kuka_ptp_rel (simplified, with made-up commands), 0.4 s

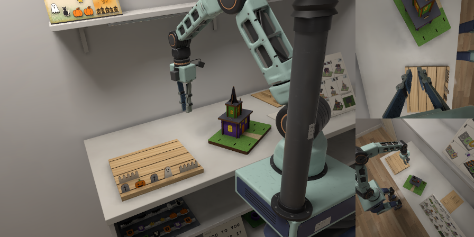R joints -23 27 -15 94 7 60 84, 529 103 194, 0 0 -100, -98 -22 0, 20. Torso joints 388. Base. Camera -417 529 650, 83 -34 -44, -42 -90 -10

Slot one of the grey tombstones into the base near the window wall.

PTP_REL {A1 -9.57, A2 0.27, A3 1.10, A4 2.41, A5 -0.29, A6 -2.73, A7 14.04}
